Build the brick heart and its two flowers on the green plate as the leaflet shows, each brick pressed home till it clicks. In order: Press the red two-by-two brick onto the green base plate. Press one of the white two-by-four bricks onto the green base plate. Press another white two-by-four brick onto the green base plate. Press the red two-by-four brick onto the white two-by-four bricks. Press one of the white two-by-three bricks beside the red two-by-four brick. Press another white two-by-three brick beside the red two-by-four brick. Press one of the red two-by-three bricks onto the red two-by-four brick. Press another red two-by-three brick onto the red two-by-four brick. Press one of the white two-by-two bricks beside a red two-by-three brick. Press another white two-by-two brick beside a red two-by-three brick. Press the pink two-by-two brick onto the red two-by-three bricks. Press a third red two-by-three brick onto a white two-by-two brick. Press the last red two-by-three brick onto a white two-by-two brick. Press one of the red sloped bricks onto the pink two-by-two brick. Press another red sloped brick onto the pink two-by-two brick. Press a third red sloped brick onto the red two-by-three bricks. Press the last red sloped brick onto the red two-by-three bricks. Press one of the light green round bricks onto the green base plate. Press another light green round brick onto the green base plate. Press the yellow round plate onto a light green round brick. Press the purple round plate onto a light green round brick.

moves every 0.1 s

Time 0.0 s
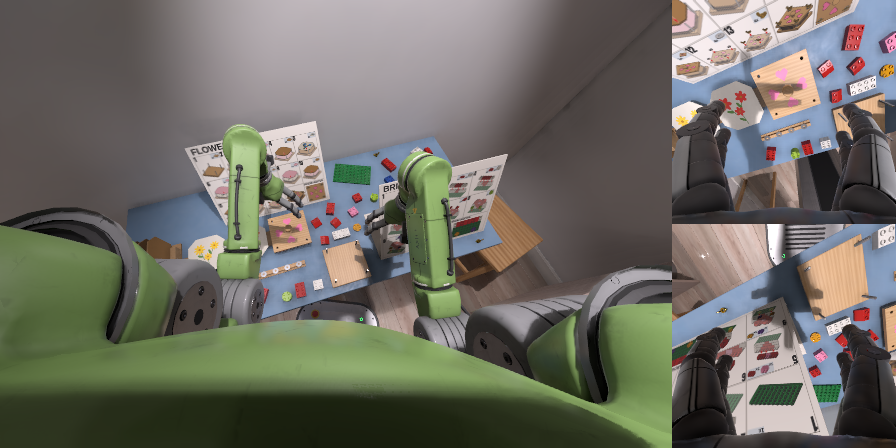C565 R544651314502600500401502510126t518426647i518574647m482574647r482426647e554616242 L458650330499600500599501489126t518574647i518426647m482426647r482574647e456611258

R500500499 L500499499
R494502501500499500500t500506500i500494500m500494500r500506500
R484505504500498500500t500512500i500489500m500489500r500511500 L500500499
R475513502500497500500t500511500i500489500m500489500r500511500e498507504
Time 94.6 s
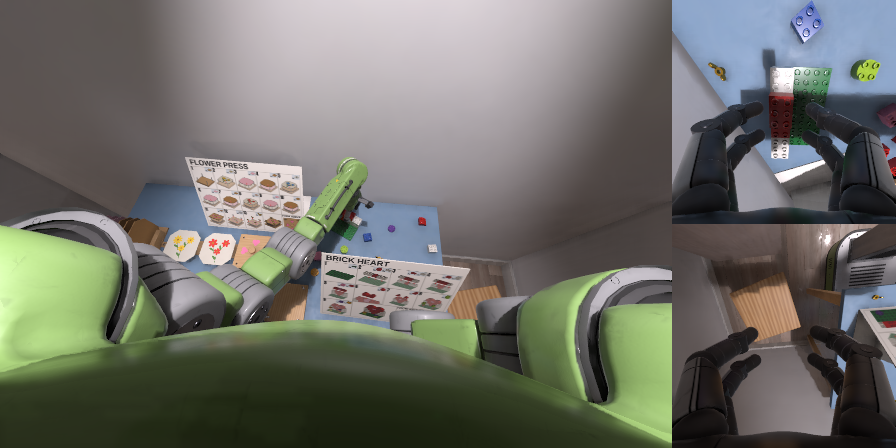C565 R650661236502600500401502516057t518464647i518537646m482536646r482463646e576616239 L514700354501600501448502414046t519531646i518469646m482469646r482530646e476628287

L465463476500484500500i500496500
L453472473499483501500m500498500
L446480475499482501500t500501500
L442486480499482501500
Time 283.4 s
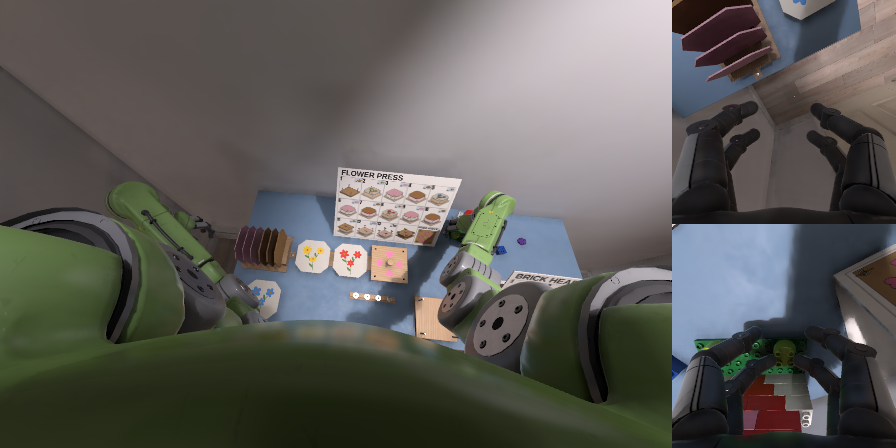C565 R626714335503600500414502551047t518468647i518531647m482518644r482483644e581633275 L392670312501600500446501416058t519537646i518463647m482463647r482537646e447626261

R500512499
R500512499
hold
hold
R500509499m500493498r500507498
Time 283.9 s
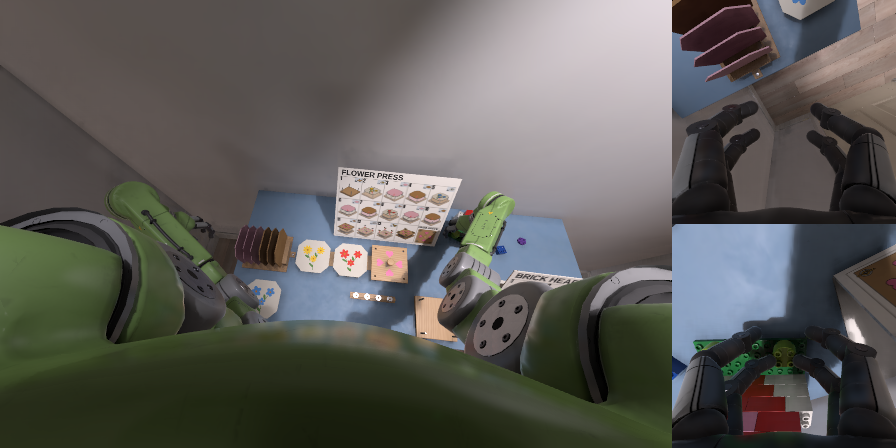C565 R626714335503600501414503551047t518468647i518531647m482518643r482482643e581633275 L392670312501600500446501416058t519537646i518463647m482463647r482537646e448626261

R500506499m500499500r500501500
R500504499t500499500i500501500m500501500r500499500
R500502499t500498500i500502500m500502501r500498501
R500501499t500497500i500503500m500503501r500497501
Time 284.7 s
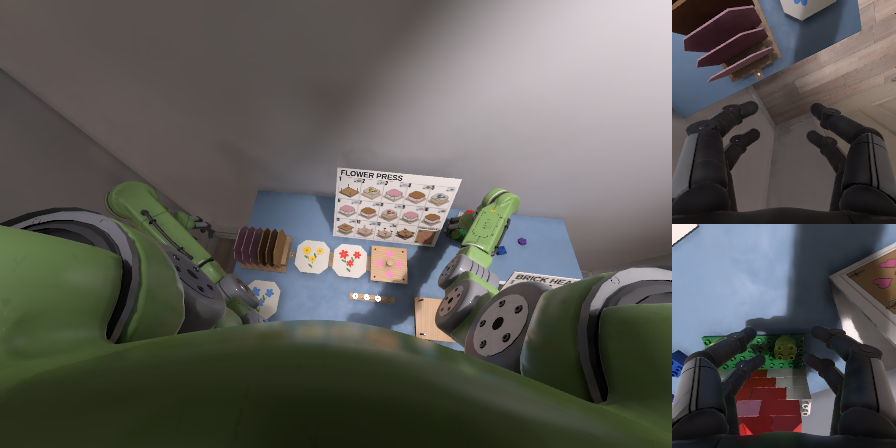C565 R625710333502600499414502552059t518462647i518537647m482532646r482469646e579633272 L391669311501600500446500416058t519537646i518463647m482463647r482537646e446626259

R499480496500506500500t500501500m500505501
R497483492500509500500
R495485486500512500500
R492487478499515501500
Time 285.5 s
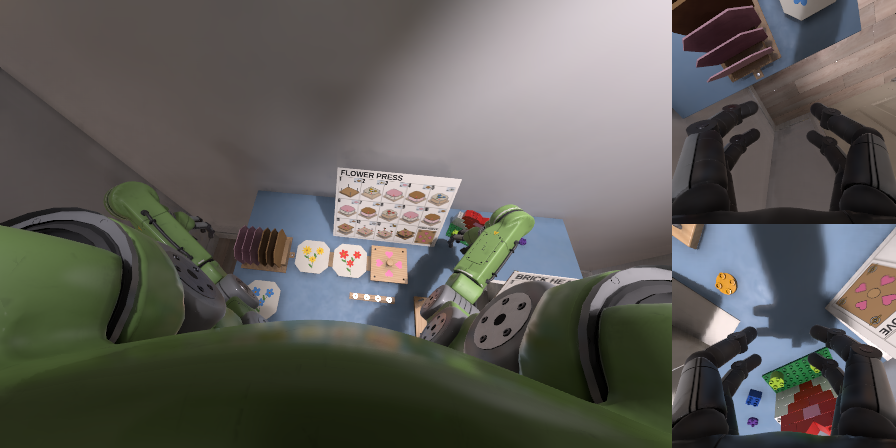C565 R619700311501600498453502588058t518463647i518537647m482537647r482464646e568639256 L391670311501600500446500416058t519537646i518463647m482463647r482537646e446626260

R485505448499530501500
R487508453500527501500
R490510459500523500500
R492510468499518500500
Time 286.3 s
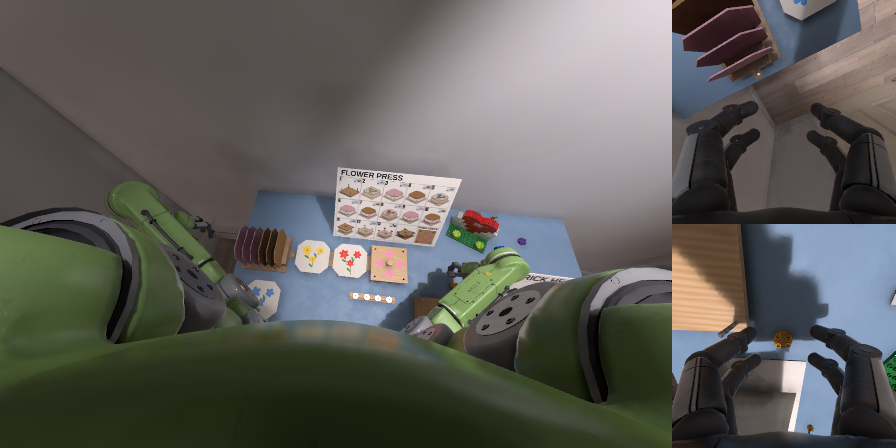C565 R613708286499600498504502600058t518463647i518537647m482537647r482464646e552643239 L391670311501600500446500416058t519537646i518463647m482463647r482537646e447626260

R500502498500501500500
hold
hold
R500505500500500499500t500503500i500497500m500497500r500503500
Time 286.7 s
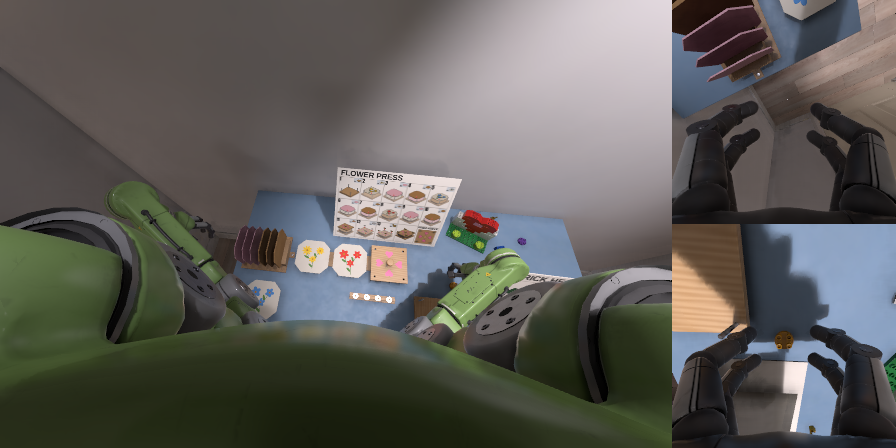C565 R613708286499600498504502600058t518463647i518537647m482537647r482464646e552643239 L391670311501600500446500416058t519537646i518463647m482463647r482537646e447626260

R499512501t500505500i500495500m500495500r500505500
R499518500500500499500t500505500i500495500m500495500
R500521498t500505500i500495500m500495500r500505500
R500518498t500504499i500495499m500495499r500504499
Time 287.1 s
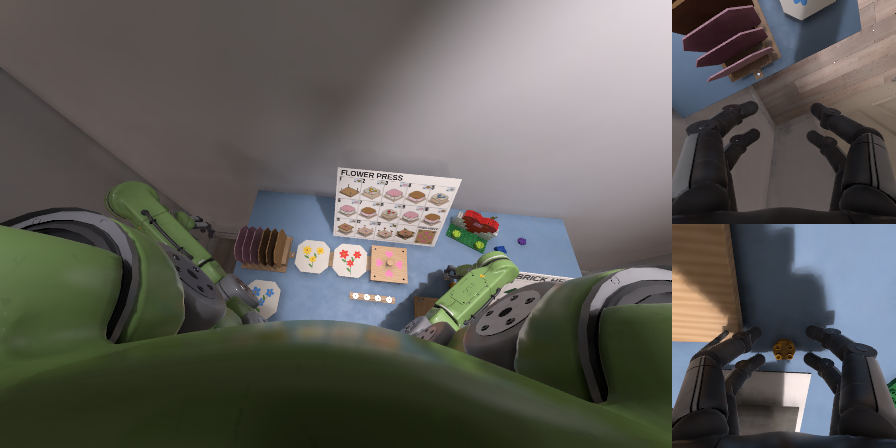C565 R613717286500600497504503600046t518469647i518531647m482531647r482469646e552643239 L391670311501600500446500416058t519537646i518463647m482463647r482537646e447626260

R501512499t500511497i500484496m500484496r500516496
R500506499t500502500i500497500m500497500r500503500
Rt500498501i500503501m500503501r500497501
Rr500493502
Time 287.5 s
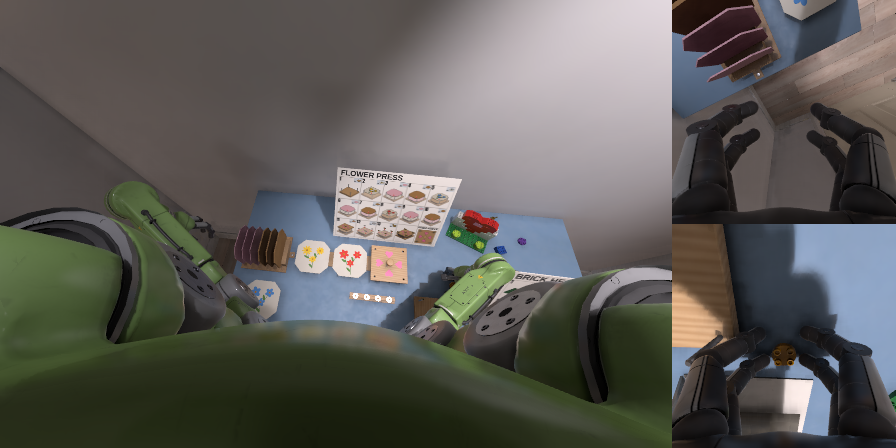C565 R613719286500600498504502600039t518472646i518527646m482527646r482473646e552644239 L391670311501600500446500416058t519537646i518463647m482463647r482537646e447626260

hold
R500499500
R499499501
R498498501501499499500
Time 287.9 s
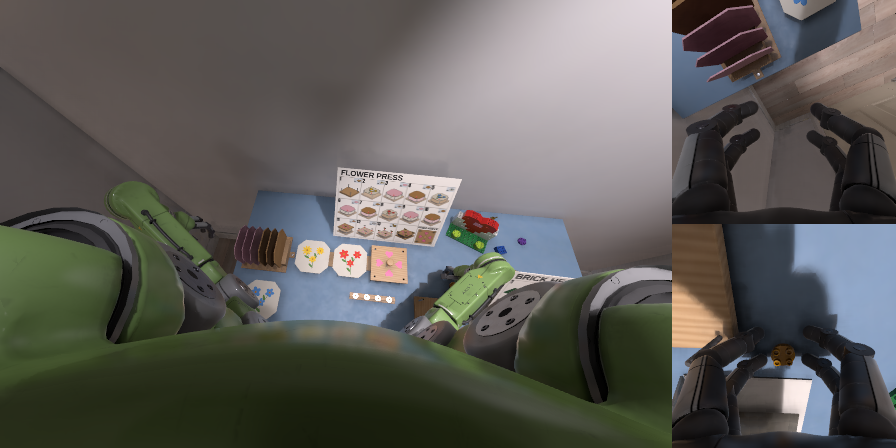C565 R613719286501600498504502600042t518471647i518529646m482529646r482471646e552644239 L391670311501600500446500416058t519537646i518463647m482463647r482537646e447626260

hold
hold
hold
Rm500494502r500506502
Rm500486496r500514496
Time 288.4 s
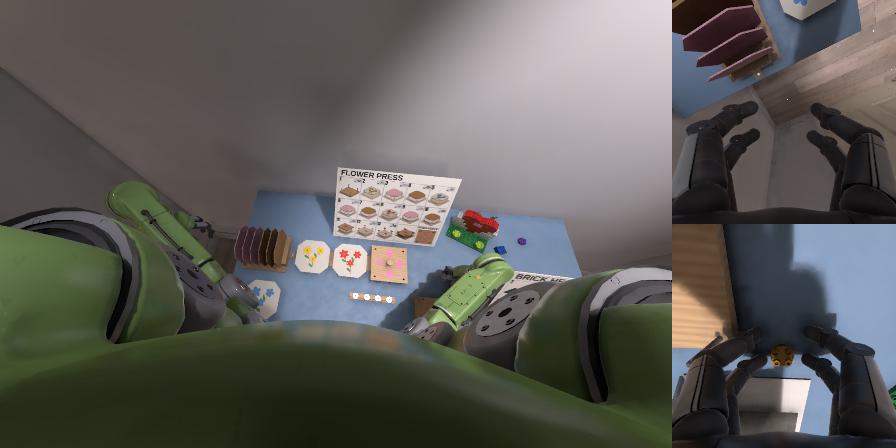C565 R613718286501600498503502600042t518471647i518529646m482528647r482472647e551644239 L391670311501600500446500416058t519537646i518463647m482463647r482537646e447626260

Rm500486496r500514496
Rm500486496r500514496
Rm500487495r500513495
Rm500487494r500513494
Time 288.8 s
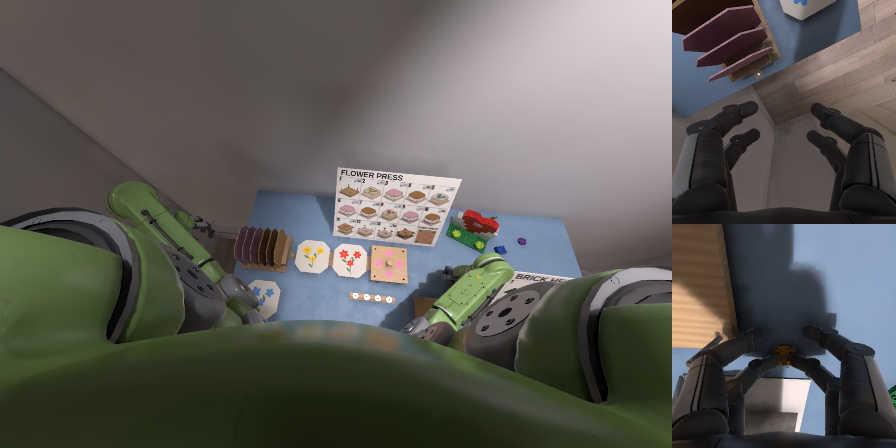C565 R613718286501600498503502600042t518471647i518529646m482514643r482486643e551644239 L391670311501600500446500416058t519537646i518463647m482463647r482537646e447626260

Rm500487494r500513494
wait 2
R500490500
R500481500
R500480500500499500500
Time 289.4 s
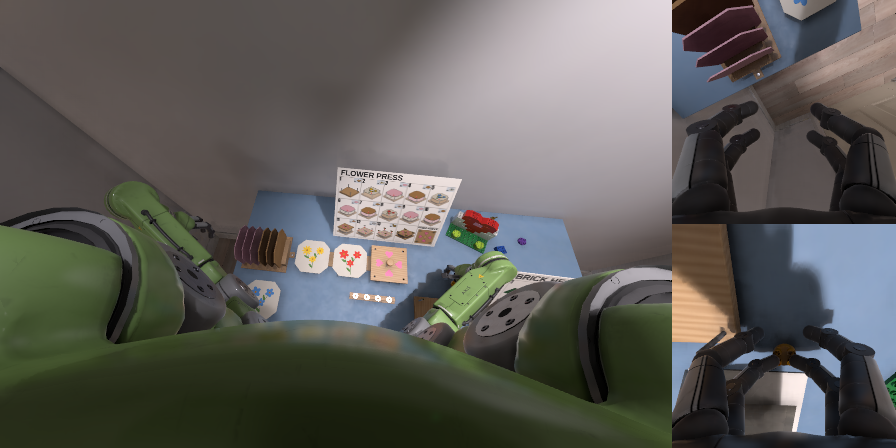C565 R613714287502600499503501600042t518471647i518529646m482514643r482486643e551643238 L391670311501600500446500416058t519537646i518463647m482463647r482537646e446626260

R500482501500498500500
R501484504500495501500
R502487507500492501500
R504488513500490500500
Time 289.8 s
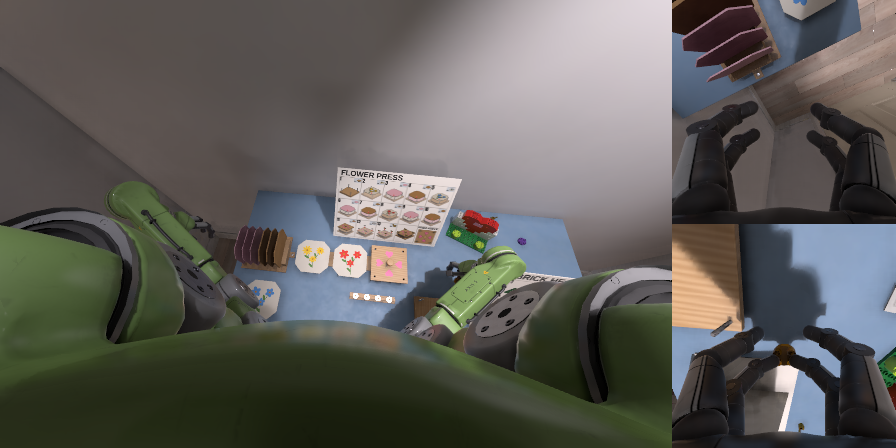C565 R613707289501600499496501600042t518471647i518529646m482514643r482486643e552643239 L391670311501600500446500416058t519537646i518463647m482463647r482537646e447626260

R506487519500486500500
R509487529499481500500
R511489537499477501500
R512491542500475501500
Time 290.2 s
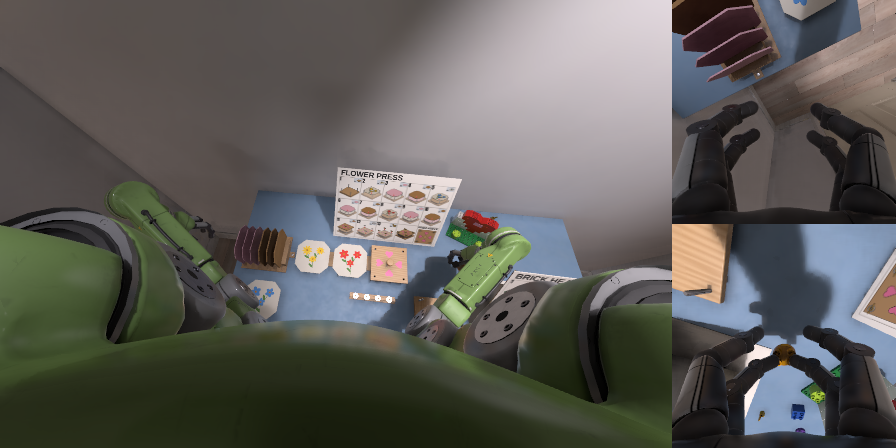C565 R616702301502600498469502595042t518471647i518529646m482514643r482486643e560642247 L391670311501600500446500416058t519537646i518463647m482463647r482537646e447626260

R513494543500474501500
R514496544500474500500
R514498543501475500500
R513502539501476500500
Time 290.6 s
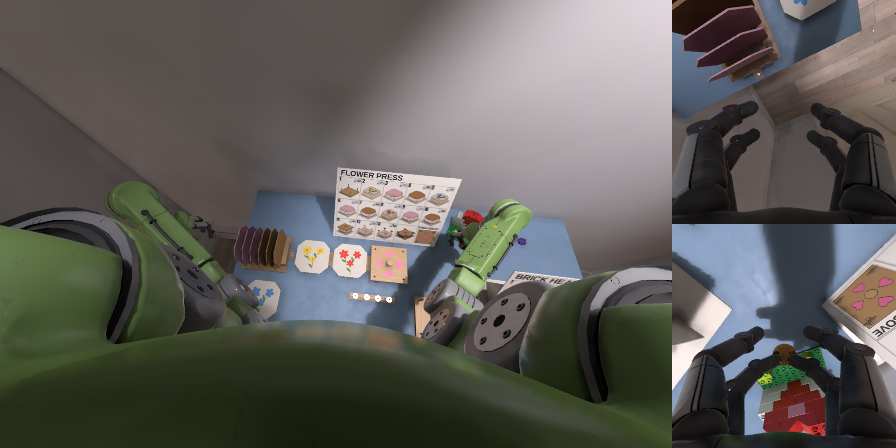C565 R621701320501600498435503576042t518471647i518529646m482514643r482486643e572638261 L391670311501600500446500416058t519537646i518463647m482463647r482537646e446626260

R512505534501478500500
R508509526501482500500
R505513517501486500500
R502515508501491499500
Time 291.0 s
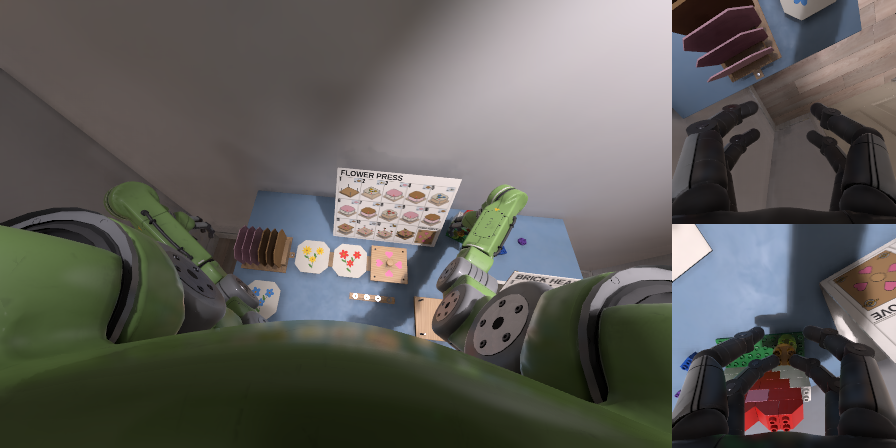C565 R625705332501600498416502554042t518471647i518529646m482514643r482486643e579633272 L391670311501600500446500416058t519537646i518463647m482463647r482537646e446626259

R500515503501496499500
R499509499501499500500
R500502499
hold
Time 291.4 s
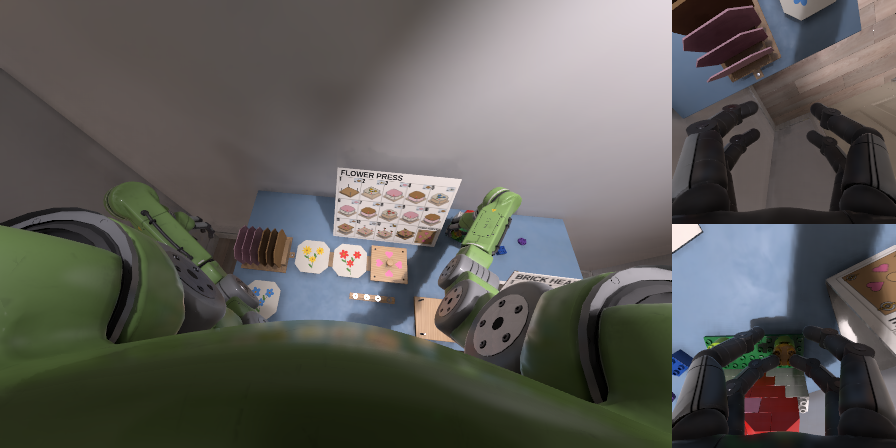C565 R625709333502600499414502551042t518471647i518529646m482514643r482486643e579633273 L391670311501600500446500416058t519537646i518463647m482463647r482537646e447626260

hold
R500501499502500499500
R500502499
R500502499502500499500
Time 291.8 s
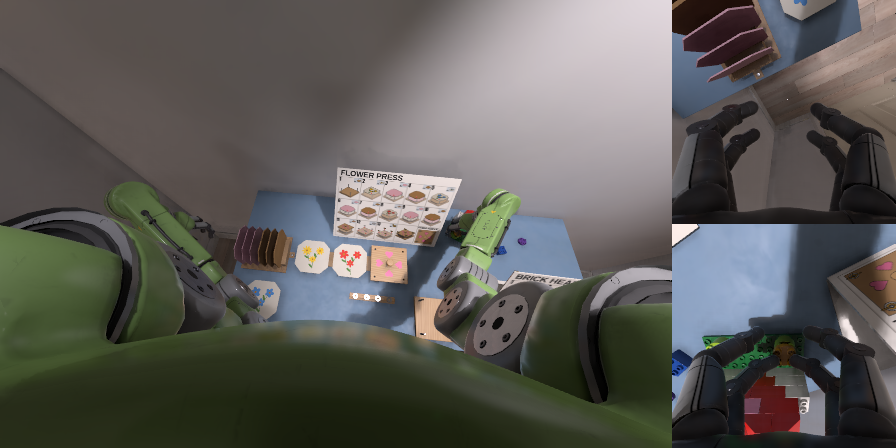C565 R625710333503600501414502551042t518471647i518529646m482514643r482486643e579634272 L391670311501600500446500416058t519537646i518463647m482463647r482537646e446626260

R500502499
R499502499
hold
R500501500
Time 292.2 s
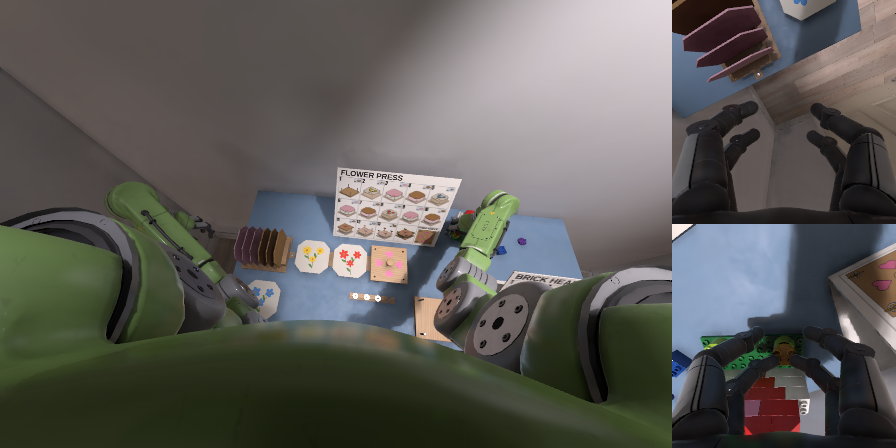C565 R625711333503600502414502551042t518471647i518529646m482514643r482486643e578634271 L391670311501600500446500416058t519537646i518463647m482463647r482537646e446626260

hold
R500500499
hold
hold
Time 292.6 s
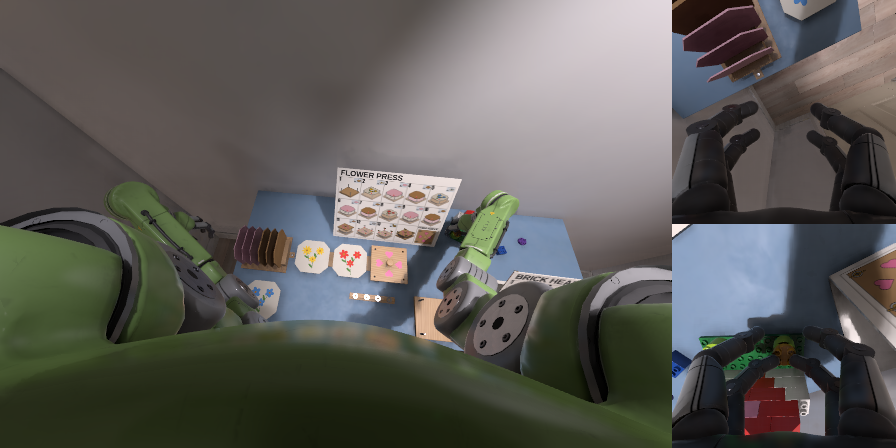C565 R625711333503600502414502551042t518471647i518529646m482514643r482486643e578634271 L391670311501600500446500416058t519537646i518463647m482463647r482537646e446626260

R500501499
R500503499
R500506499
R499509499
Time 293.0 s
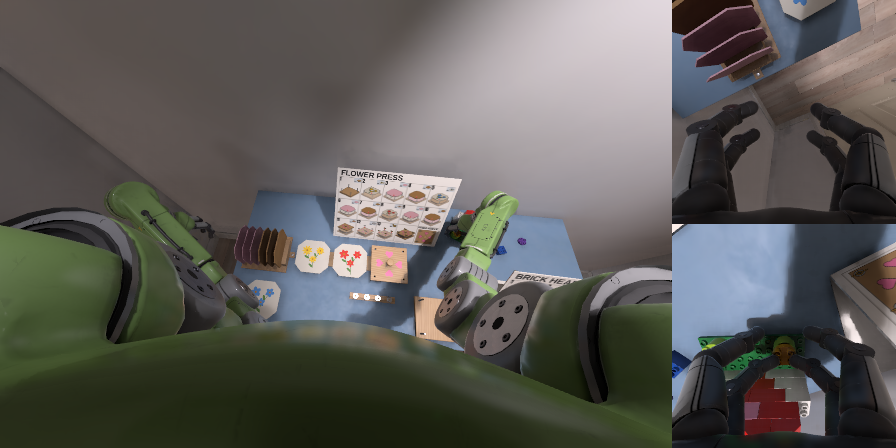C565 R626712334503600502414502551042t518471647i518529646m482514643r482486643e579634272 L391670311501600500446501416058t519537646i518463647m482463647r482537646e447626260

R499510498
R499511498
hold
hold
hold
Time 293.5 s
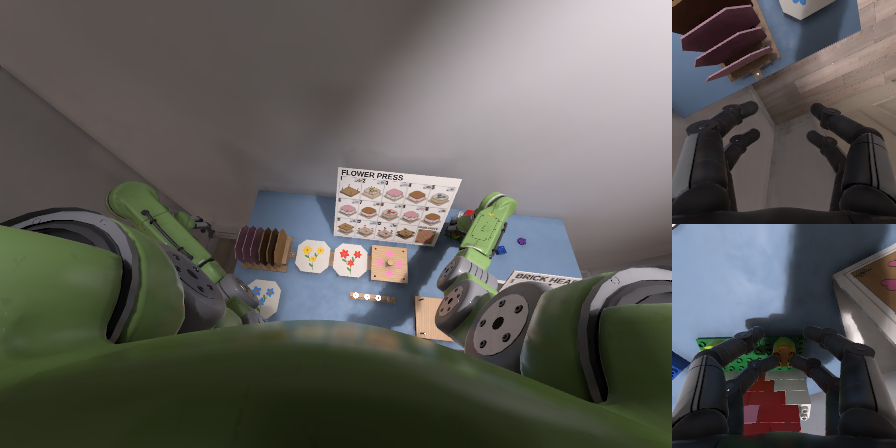C565 R626713335504600503414502551042t518471647i518529646m482514642r482486642e580634273 L392670312501600500446501416058t519537646i518463647m482463647r482537646e447626261

R500508498m500493498r500507498
R500506498m500499500r500501500
R500505498t500499500i500501500m500501500r500499500
R499504498t500498500i500502500m500502500r500498500
R499503498t500497500i500503500m500503501r500497501
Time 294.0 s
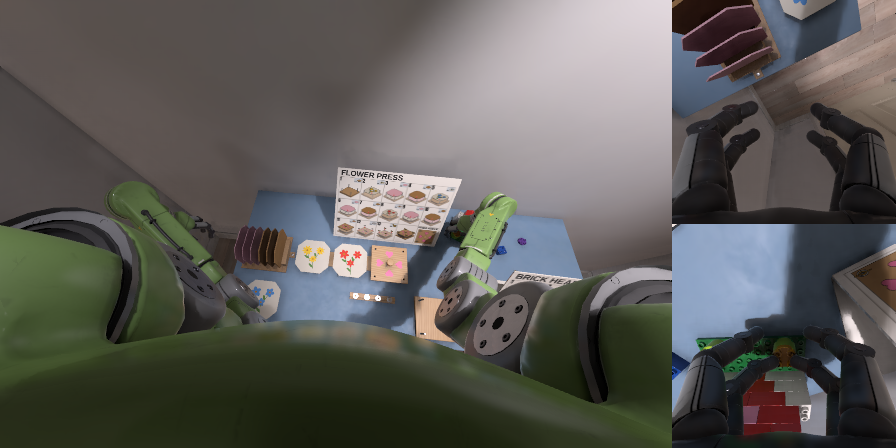C565 R626713334504600502414502551044t518470647i518530646m482514642r482486642e579634272 L391670311501600500446500416058t519537646i518463647m482463647r482537646e447626260

R499501498t500496500i500504500m500504501r500496501
R499492499t500492500i500509500m500519504r500481504
R498482498t500494500i500506500m500525505r500474505
R497477493499498500500t500497500i500503500m500518503r500481503
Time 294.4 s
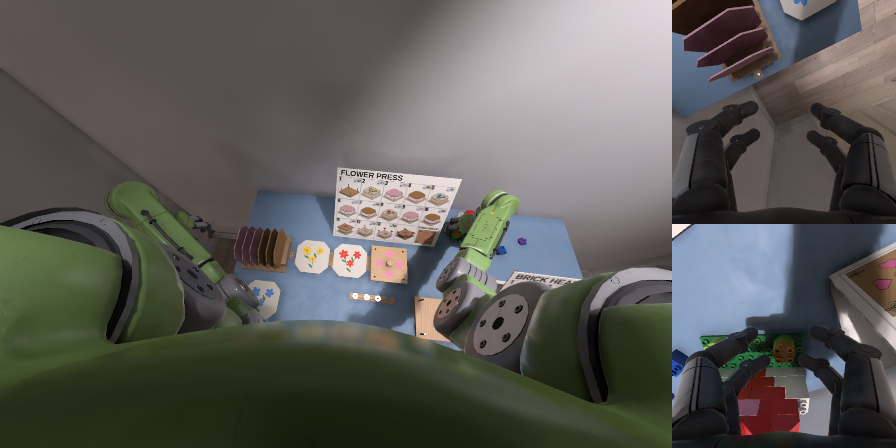C565 R625709333503600502414502551058t518463647i518537646m482530645r482470645e578634271 L391670311501600500446500416058t519537646i518463647m482463647r482537646e446626259

R494478485499496501500m500507501r500493501
R492472479498492501500
R490465476497490502500
R490468479497490502500
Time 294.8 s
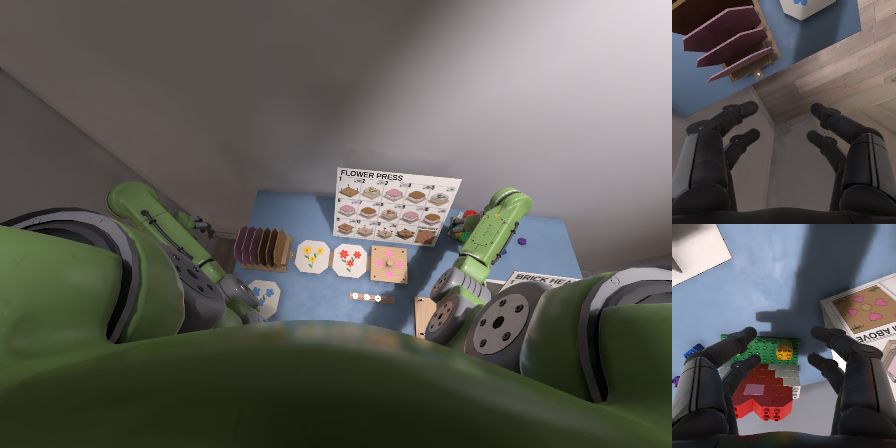C565 R622697325502600500409502542059t518462647i518537646m482537646r482463646e574636265 L391670311501600500446500416058t519537646i518463647m482463647r482537646e447626260

R493477483498492501500
R496488490
hold
hold
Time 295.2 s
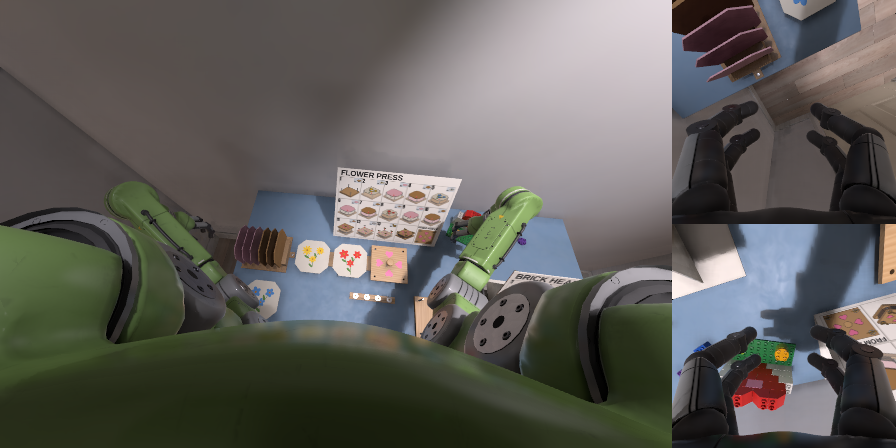C565 R619691321502600499406502535059t518462647i518537646m482537646r482463646e572636262 L391670311501600500446500416058t519537646i518463647m482463647r482537646e447626260

hold
hold
B500494500
B500483500
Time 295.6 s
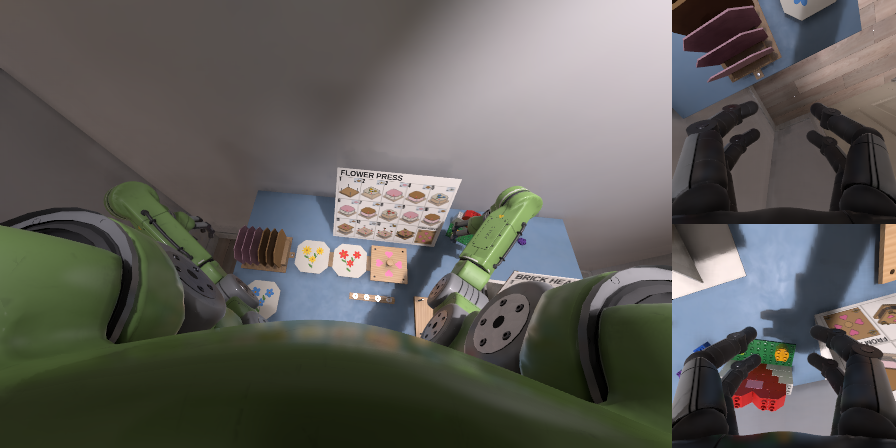C565 R619691321501600498406502535059t518462647i518537646m482537646r482463646e573635262 L391670311501600500446500416058t519537646i518463647m482463647r482537646e447626260

B501471501
B501461501
R507502499 B501453500
B501447500
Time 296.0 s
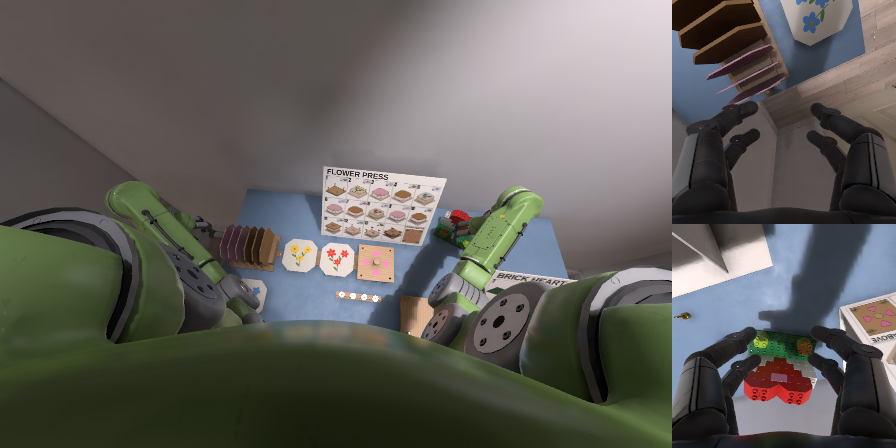C565 R621690321502600498406502535059t518462647i518537646m482537646r482463646e577635262 L393670311501600500446501416058t519537646i518463647m482463647r482537646e452626259

B501443501
B501443501
B502446500
B502450500
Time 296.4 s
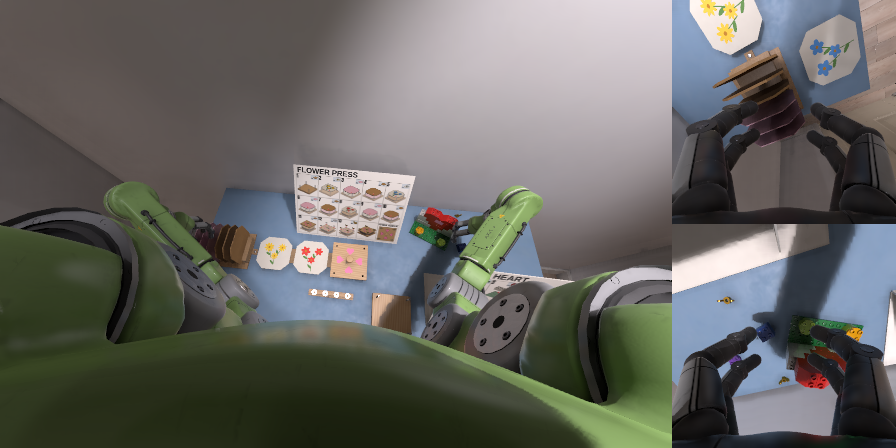C565 R619691321501600498406502535059t518462647i518537646m482537646r482463646e571635262 L391669311501600500446500416058t519537646i518463647m482463647r482537646e446626260

B501457501
B500466501
B500477500
B500489500
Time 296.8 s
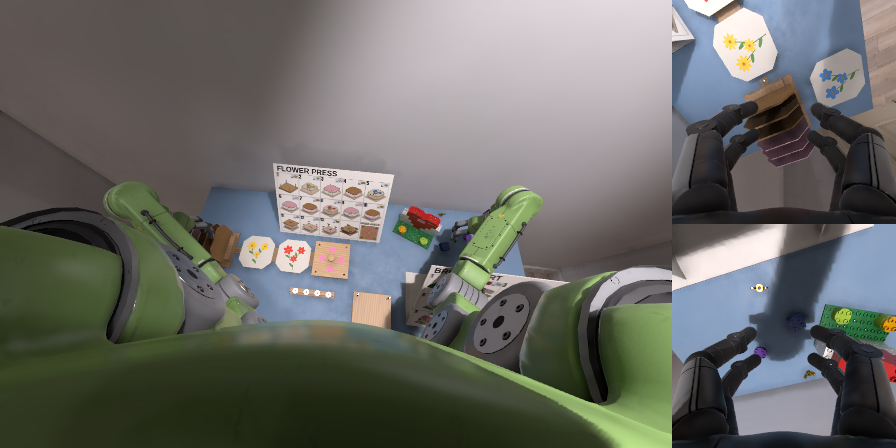C565 R618691321501600498406501535059t518462647i518537646m482537646r482463646e571635262 L390669311500600500446500416058t519537646i518463647m482463647r482537646e445626260

hold
hold
hold
hold
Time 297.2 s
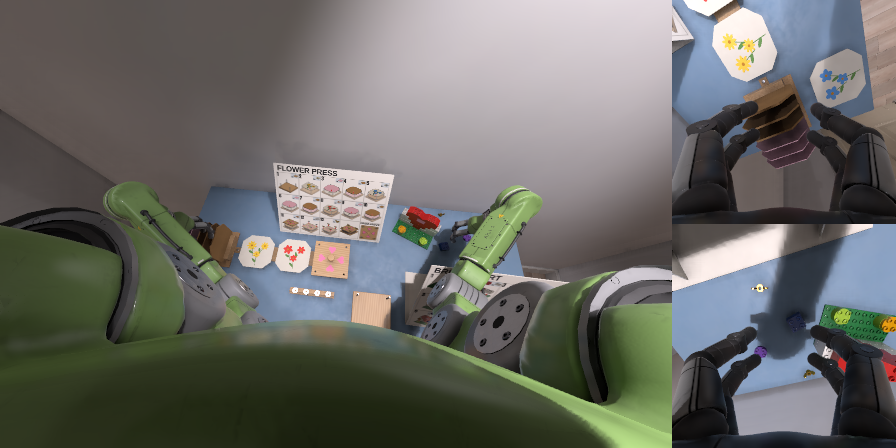C565 R620690321502600498406502535059t518462647i518537646m482537646r482463646e573635262 L392670311501600500446501416058t519537646i518463647m482463647r482537646e448626260

hold
hold
hold
hold
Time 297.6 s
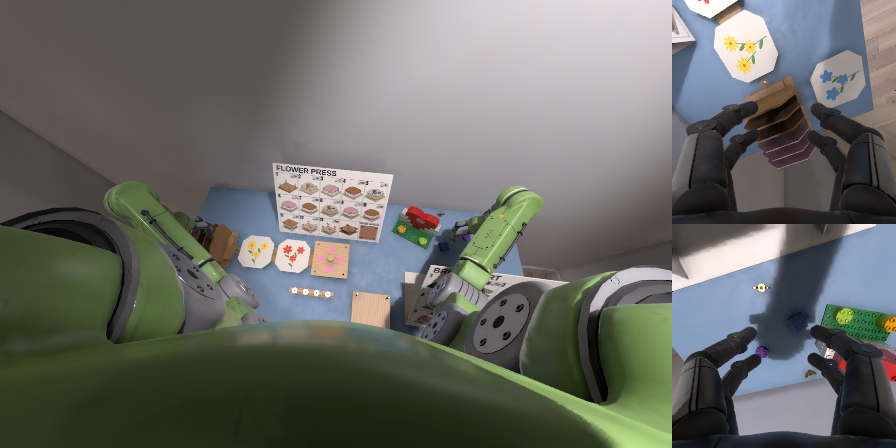C565 R619691321501600498406502535059t518462647i518537646m482537646r482463646e571635262 L391669311501600500446500416058t519537646i518463647m482463647r482537646e446626260

hold
R507502504t500501500i500499500m500499500r500501500
R517508510500499500500t500505500i500495500m500495500r500505500
R525519515501499500500
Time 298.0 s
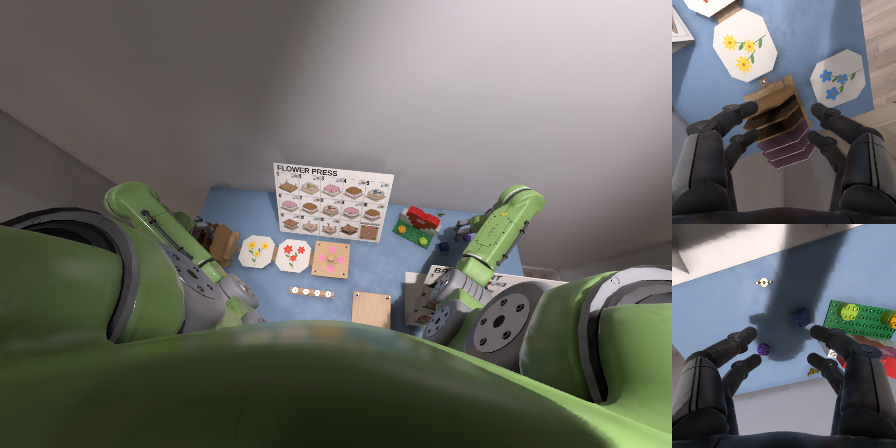C565 R624692323501600498406502535056t518464647i518536646m482535646r482465646e576634265 L392670311501600500446501416058t519537646i518463647m482463647r482537646e447626260

R529528516502499499500t500502500
R528529514t500510498i500485497m500485497r500515497
R524525511501499499500t500503500i500496500m500496500r500504500
R518518508t500499501i500502501m500503501r500497501
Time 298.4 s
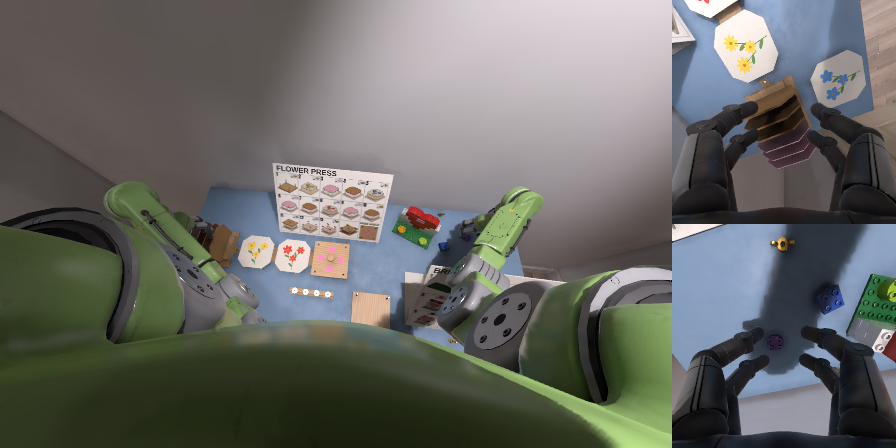C565 R634704329501600499406501533037t518472646i518525645m482525645r482475645e584630273 L391670311501600500446500416058t519537646i518463647m482463647r482537646e446626259

R512512505t500496501
R506506502
R501501500501500499500
hold
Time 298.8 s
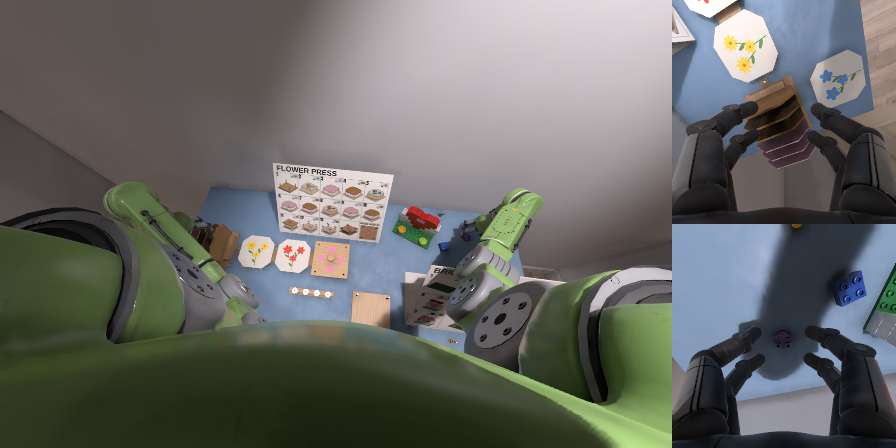C565 R638708331502600499406502533047t518468647i518531647m482532647r482468647e588628276 L391670311501600500446500416058t519537646i518463647m482463647r482537646e446626259

hold
R500505498501499499500
R500512497
R500518497
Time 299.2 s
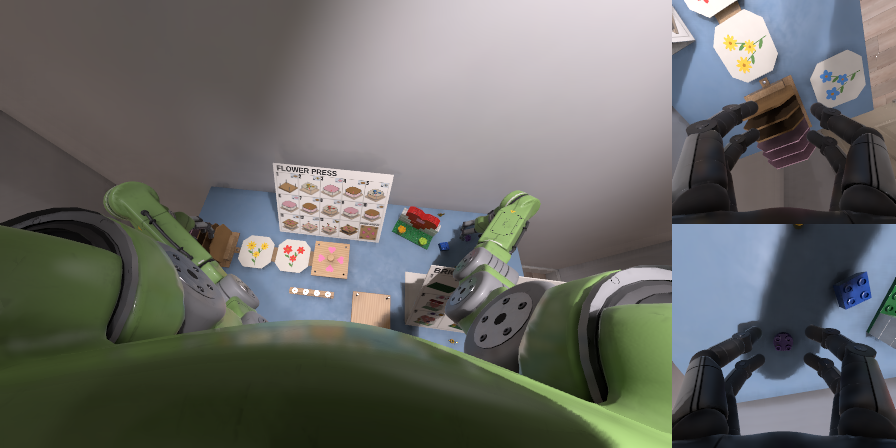C565 R638711331503600500405503532047t518468647i518531647m482532647r482468647e587629276 L391670311501600500446500416058t519537646i518463647m482463647r482537646e446626260

R500519499
R500516499
R499511499
R499505499
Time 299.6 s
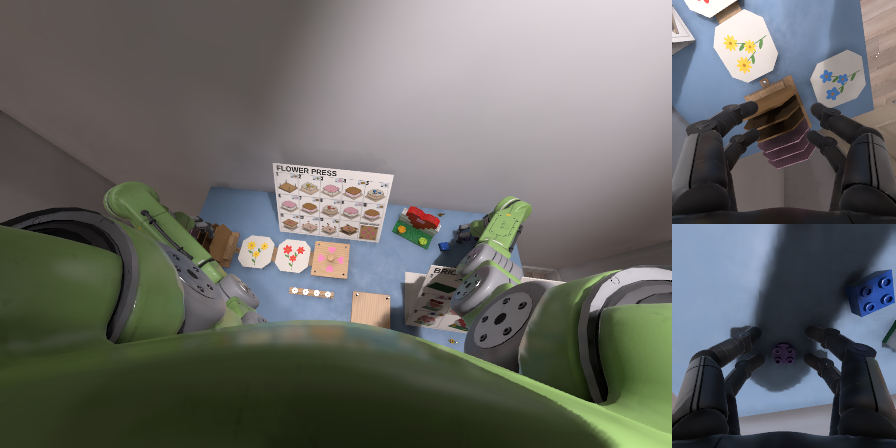C565 R638718330503600500405502532047t518468647i518531647m482532647r482468647e589628277 L391670311501600500446500416058t519537646i518463647m482463647r482537646e446626259

hold
hold
hold
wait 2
Rm500492501r500508501
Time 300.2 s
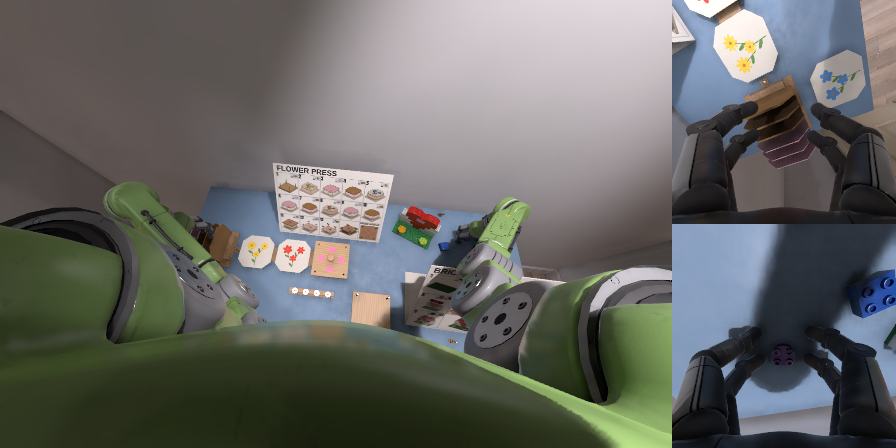C565 R638718331503600500405503532047t518468647i518531647m482532647r482468647e589628277 L391670311501600500446500416058t519537646i518463647m482463647r482537646e446626260

Rm500486497r500514497
Rm500486497r500514497
Rm500486496r500514496
Rm500487495r500513495
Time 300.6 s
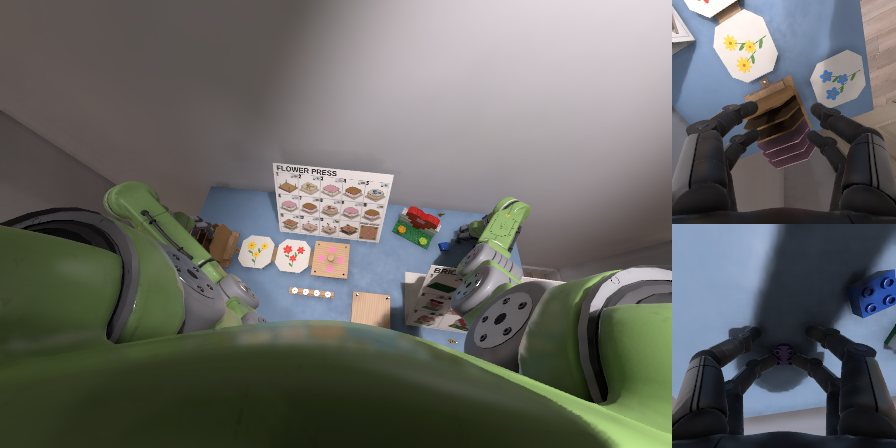C565 R638718331503600500405503532047t518468647i518531647m482515644r482485644e589628277 L391670311501600500446500416058t519537646i518463647m482463647r482537646e446626260

Rm500487495r500513495
Rm500487494r500513494
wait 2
R500489499
R500477499
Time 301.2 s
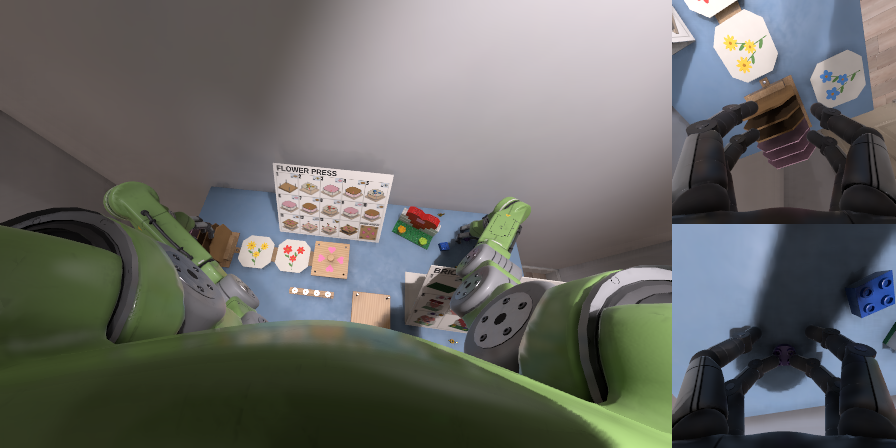C565 R638716331503600500405503532047t518468647i518531647m482514643r482486643e588628277 L391670311501600500446500416058t519537646i518463647m482463647r482537646e446626259

R500467498500502500500
R500461497500503501500
R500457497500504501500
R500456498499505501500
